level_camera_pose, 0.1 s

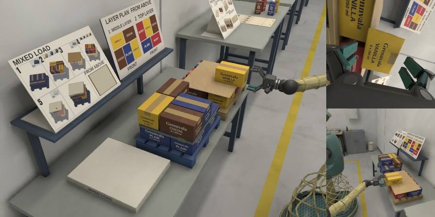R 512 839 1551, -87 0 48, 0 -100 0, 112. Base. Camera 1040, 0 56 83, 100 0 0
R628710638413500548500400500112 B500500500

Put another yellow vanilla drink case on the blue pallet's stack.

R623709640412500548500400500112
